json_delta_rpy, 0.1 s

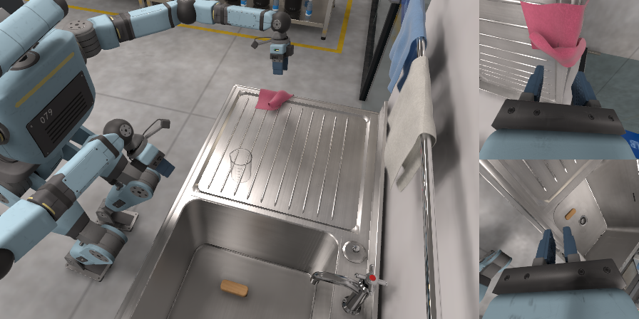R 557 -119 1035, 61 11 -79, 74 -45 50, 17. L 761 490 1014, 15 -28 -95, 13 96 -26, 50. Camera 944 -663 1831, -19 62 -76, 96 29 0

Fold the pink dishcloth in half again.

{"left": {"position": {"x": -2.2, "y": -12.0, "z": 0.4}, "rotation": {"roll": 5.4, "pitch": 1.9, "yaw": -1.7}}}
